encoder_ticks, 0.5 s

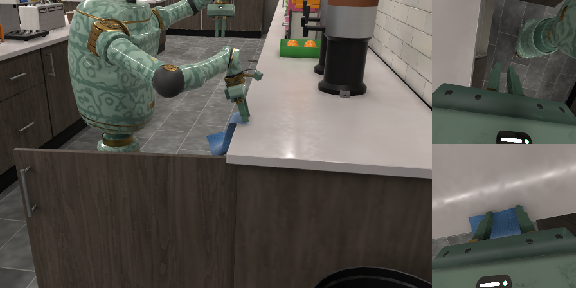R joints 81 37 -76 106 94 -107 100, 542 -155 887, 30 1 -95, -1 -100 -1, 46. L joints 122 69 -82 121 160 -116 7, 386 256 1106, 1 -29 -96, -100 0 -1, 14. Torso joints 269. Camera 659 -1584 1366, -14 91 -38, 99 16 1
2964,2471,1185,3255,3112,828,3186,46,3434,2838,1112,3425,3865,724,2125,14,269

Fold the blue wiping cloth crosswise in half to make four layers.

2961,2470,1184,3251,3112,830,3185,46,3434,2837,1112,3424,3865,724,2125,14,268
